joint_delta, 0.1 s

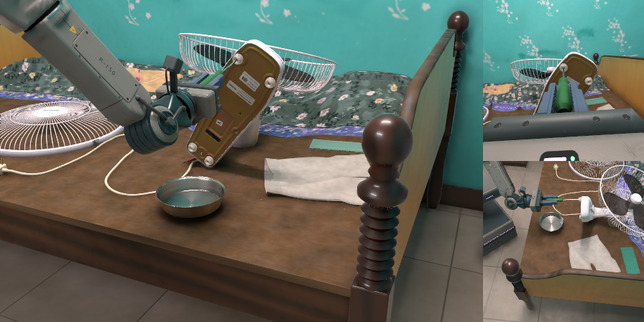R joints -36 37 -22 111 -26 -73 -153, 663 317 759, 68 72 14, 73 -69 -1, 23. Torso joints 157. Camera 390 -649 1007, 30 87 -39, 94 -33 -2

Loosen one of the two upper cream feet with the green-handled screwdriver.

R504498497500488500505477
